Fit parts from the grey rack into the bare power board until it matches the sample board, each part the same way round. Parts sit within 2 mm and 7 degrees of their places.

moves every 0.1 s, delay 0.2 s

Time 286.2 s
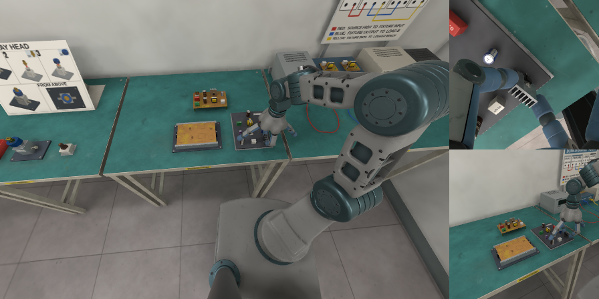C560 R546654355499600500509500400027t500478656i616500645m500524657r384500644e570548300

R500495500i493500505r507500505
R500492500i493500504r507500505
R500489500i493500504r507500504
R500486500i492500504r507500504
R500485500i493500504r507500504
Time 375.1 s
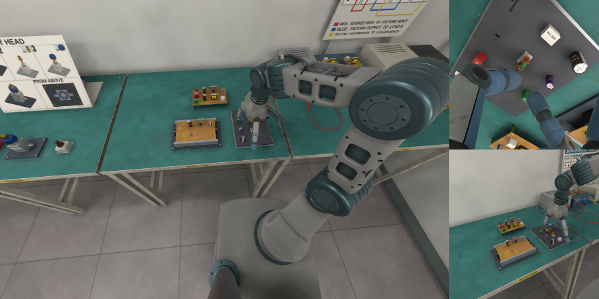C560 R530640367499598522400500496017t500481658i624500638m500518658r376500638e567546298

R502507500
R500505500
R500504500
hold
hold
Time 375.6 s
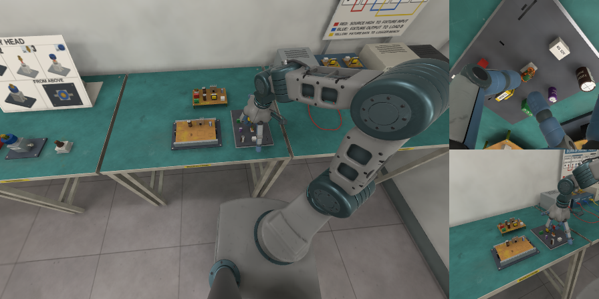C560 R531644367498597522400499492017t500481658i624500638m500518658r376500638e567547298

hold
R500501500
R500503500
R500506500
R500508500
R500509500500499499500
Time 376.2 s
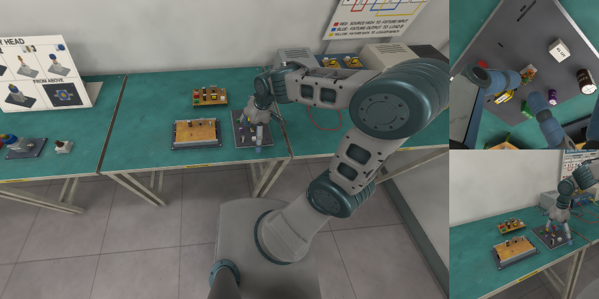C560 R531646367498597522400499492017t500481658i624500638m500518658r376500638e566547299

R501509500
R500508500
R500507500
R500506500
R500505500
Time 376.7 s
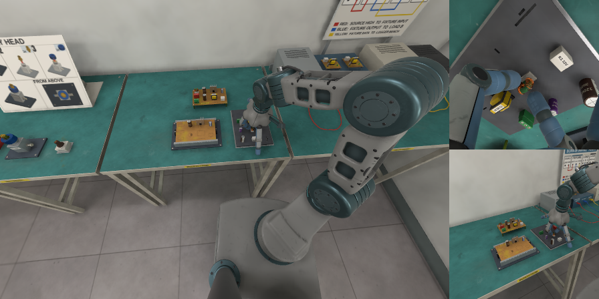C560 R532650367498597522400500491017t500481658i624500638m500518658r376500638e565548301

hold
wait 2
Rt500506500m500495500
hold
Rt500506500m500495500
Rt500506500m500495500
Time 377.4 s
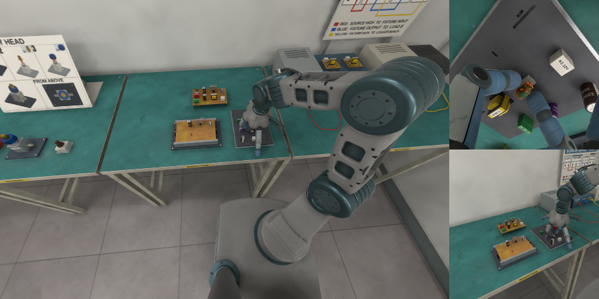C560 R532651367498597522400500491012t500485658i624500638m500516658r376500638e565548302

Rt500502499m500497499
Rt500503497i496500503m500494496r504500503
Ri494500505m500494496r506500505
Rt500505498i493500506m500493497r507500506
Ri495500504r506500504
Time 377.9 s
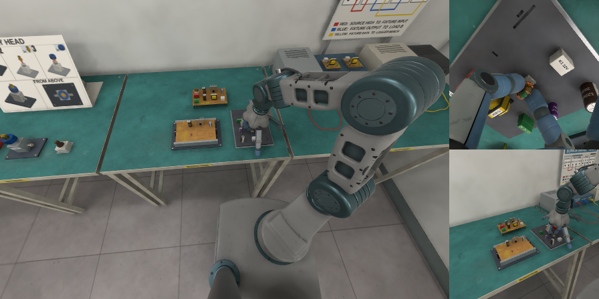C560 R532651367498597522400500491006t500488658i622500640m500513658r378500640e565548302

Ri494500505r506500505
hold
R500498500
R500496500
R500494500i501500499r499500499
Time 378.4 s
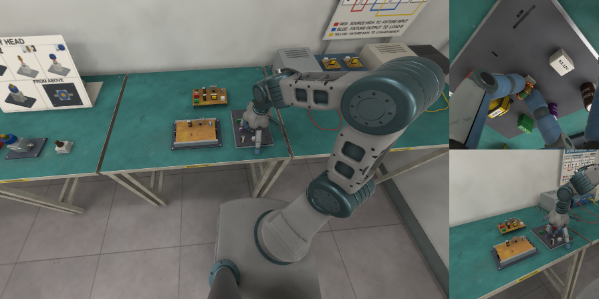C560 R532651367498597522400500491006t500488658i613500647m500513658r387500647e565548301

R500495500
hold
Ri499500501r502500501
hold
hold
